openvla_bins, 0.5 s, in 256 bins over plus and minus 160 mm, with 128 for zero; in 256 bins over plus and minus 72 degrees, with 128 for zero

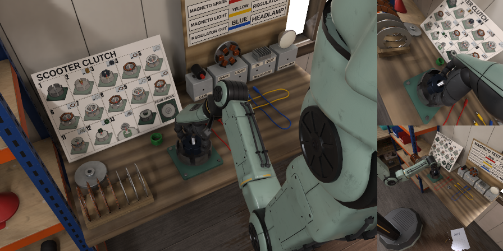R 15 52 1038, 9 71 70, -80 -37 47, 34, tips 19 19 148, 20 92 150, 8 54 76, -14 52 68. Camera 856, -6 -69 -72

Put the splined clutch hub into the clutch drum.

129 135 136 128 128 128 44 128 128 128 128 128 128 128 128 128 128 128 128
